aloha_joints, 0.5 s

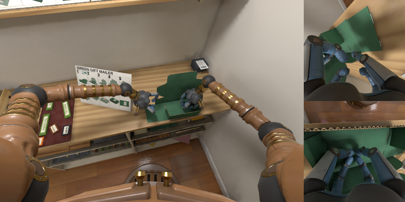R joints 59 50 -95 83 70 -76 -32, 641 -247 24, -7 33 -94, 55 80 24, 15, tips 0 -17 178, 19 0 179, 0 18 179, -18 -1 178. L joints 45 67 -119 101 71 -34 -1, 605 6 77, 12 -57 -81, -43 71 -56, 14, tips 0 0 179, 34 0 132, 0 -34 132, -34 0 132. Torso joints 542. Base. Head 1 57. Camera 103 4 923, 54 1 -84, 2 -100 0
[0.781, 1.174, -2.074, 1.757, 1.237, -0.594, -0.024, 0.07, 0.000, 0.000, 0.179, 0.034, 0.000, 0.132, 0.000, -0.034, 0.132, -0.034, 0.000, 0.132, 1.028, 0.870, -1.663, 1.450, 1.215, -1.330, -0.558, 0.08, 0.000, -0.017, 0.178, 0.019, 0.000, 0.179, 0.000, 0.018, 0.179, -0.018, -0.001, 0.178, 0.542, 0.000, 0.000, 0.000, 0.020, 0.999]

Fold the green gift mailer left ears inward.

[0.695, 1.160, -2.012, 1.533, 1.426, -0.579, -0.185, 0.07, 0.000, 0.000, 0.179, 0.034, 0.000, 0.132, 0.000, -0.034, 0.132, -0.034, 0.000, 0.132, 1.029, 0.859, -1.670, 1.434, 1.212, -1.318, -0.571, 0.20, 0.000, -0.039, 0.186, 0.019, 0.000, 0.179, 0.000, 0.019, 0.179, -0.039, 0.000, 0.186, 0.541, 0.000, 0.000, 0.001, 0.020, 0.999]
